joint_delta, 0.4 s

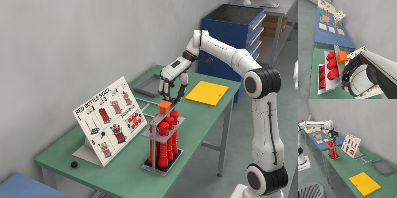R joints 34 11 81 3 106 -122, 549 -169 292, -2 1 -100, 59 81 -1, 21, tips 21 44 176, 34 85 178, 9 88 177, -14 57 89, -30 56 80. Torso joints 455. Base. Camera -76 1024 1052, 47 -73 -49, -84 -54 0

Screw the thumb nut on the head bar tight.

R482358664573184934485t504530490i497485495m499485494r500501493l500501494 B500500500
